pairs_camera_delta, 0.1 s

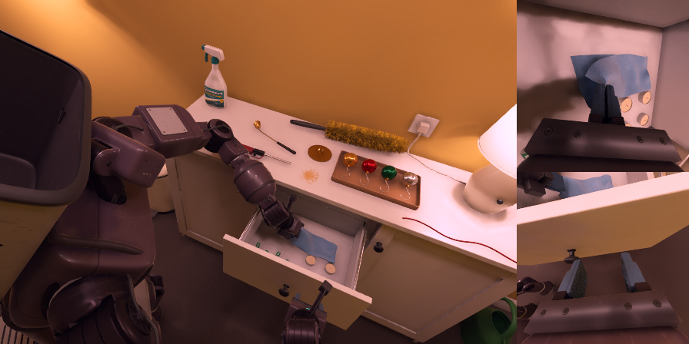R 139 379 802, 23 6 97, 91 33 -24, 56. L 143 230 1080, 48 52 71, 75 17 -63, 2. Camera 972, 8 -70 -71

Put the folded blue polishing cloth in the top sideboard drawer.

R: position x=+0 y=+0 z=+0 | L: position x=-4 y=+7 z=+6 rotation rx=-0.5 ry=-5.5 rz=+2.6 grip=-2
